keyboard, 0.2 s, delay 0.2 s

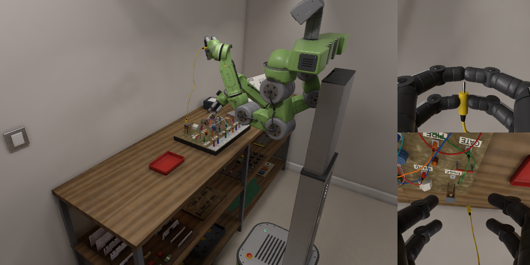R 85 668 1543, -52 82 23, -40 0 -92, 60, tips 18 -38 146, 18 38 146, -18 38 147, -18 -38 146. L 55 291 1562, -21 7 97, 14 99 -4, 0, tips 18 6 130, 18 -5 130, -18 -11 128, -18 12 129. Base. Camera 921, 0 47 89, 100 0 0

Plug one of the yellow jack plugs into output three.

R> w1 L> d4 r2 w4 i1
